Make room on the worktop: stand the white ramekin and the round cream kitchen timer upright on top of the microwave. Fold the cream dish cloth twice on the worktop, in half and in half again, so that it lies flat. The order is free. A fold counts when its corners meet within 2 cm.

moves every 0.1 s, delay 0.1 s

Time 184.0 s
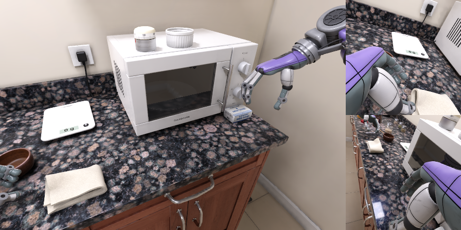C536 R559559348485596477404491527059t515509624i521584625m504584626r487584622e605527285 L414581303564565541557497418045t515483624i521423625m504423625r487423622e378544191

L502497505489502504500
L502497506489503505500
L502498506489503505500i500501500
L503498507489503505500
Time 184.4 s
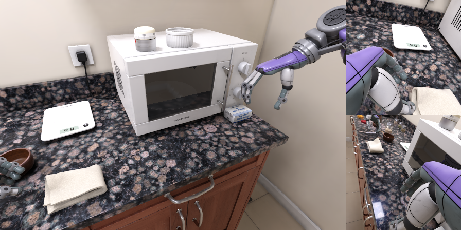C536 R559559348485596477404491527059t515509624i521584625m504584626r487584622e605527285 L415580305560575528554487417045t515483624i521423625m504423625r487423622e378544200

L503498507489503506500
L503499506489503506500t500499500
L503500506489503505500e502493525
L504500506489503505500
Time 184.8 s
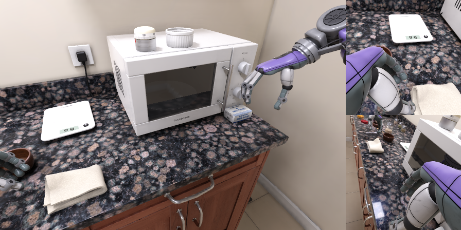C536 R559559348485596477404491527059t515509624i521584625m504584626r487584622e605527285 L416580307555583512552478417044t515483624i521424625m504423625r487423622e379543210

L504500506489504505500
L505501506490504505500
L505501507490505505500
L505502507490505505500
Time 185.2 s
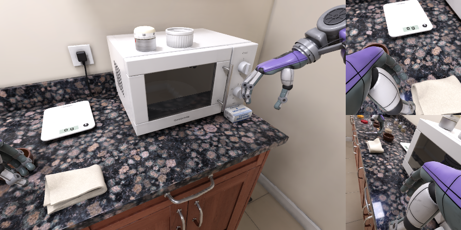C536 R559558348485596477404491526059t515509624i521584625m504584626r487584622e605527285 L417580309549587496549469419044t515483625i521424625m504423625r487423622e381540221

L505502508490505505500
L505503508490505505500
L506503507490506505500
L506503507490506504500
